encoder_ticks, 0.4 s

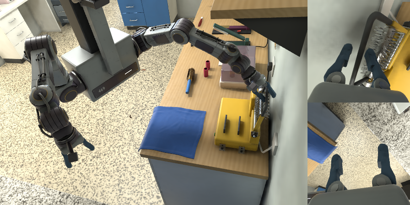R joints 163 1 -27 98 -15 -65 -12, 376 -346 427, 0 0 -100, 0 -100 0, 72. L joints 117 9 -17 59 -13 -11 -69, 639 368 295, 70 12 -70, -63 -36 -69, 26. Torso joints 579. Base. Camera 949 -380 1044, -62 39 -68, 66 73 -18
3902,2063,1745,3167,1874,1309,1912,72,3374,2148,1850,2721,1904,1925,1262,26,579,0,0,2048

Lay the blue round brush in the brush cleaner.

3902,2063,1745,3168,1874,1309,1912,72,3485,2117,1826,2884,1910,1967,1258,26,580,0,0,2048
